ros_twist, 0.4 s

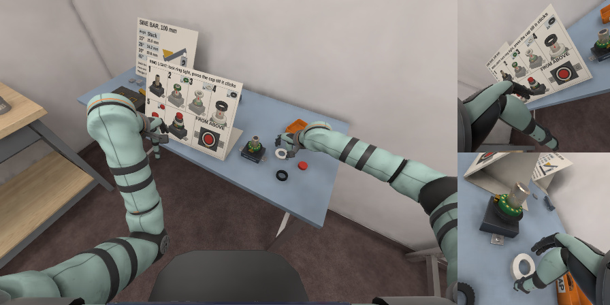R 538 -218 892, 0 0 -100, 94 35 0, 61, tips 13 3 105, 18 76 106, 3 78 105. L 432 193 1064, 0 0 -100, -100 0 0, 81, tips 13 10 103, 18 -89 104, 3 -90 105. Base. Head 0 50. Camera 91 -1 1462, 61 0 -79, 0 -100 0

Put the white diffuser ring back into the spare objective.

right_twist: {linear: {x: 0.002, y: -0.001, z: -0.018}, angular: {x: 0.00, y: 0.00, z: 0.00}}
right_gripper: {position: 0.063}
right_thumb: {thumb_x: 0.000, thumb_y: 0.000, thumb_z: 0.000}
right_index: {index_x: 0.000, index_y: 0.000, index_z: 0.000}
right_middle: {middle_x: 0.000, middle_y: 0.000, middle_z: 0.000}
left_twist: {linear: {x: 0.000, y: 0.000, z: 0.000}, angular: {x: 0.00, y: 0.00, z: 0.00}}
left_gripper: {position: 0.081}
left_thumb: {thumb_x: 0.000, thumb_y: 0.000, thumb_z: 0.000}
left_index: {index_x: 0.000, index_y: 0.000, index_z: 0.000}
left_middle: {middle_x: 0.000, middle_y: 0.000, middle_z: 0.000}
cmd_vel: {linear: {x: 0.000, y: 0.000}, angular: {z: 0.000}}
head: {pan: 0.00, tilt: 0.00}
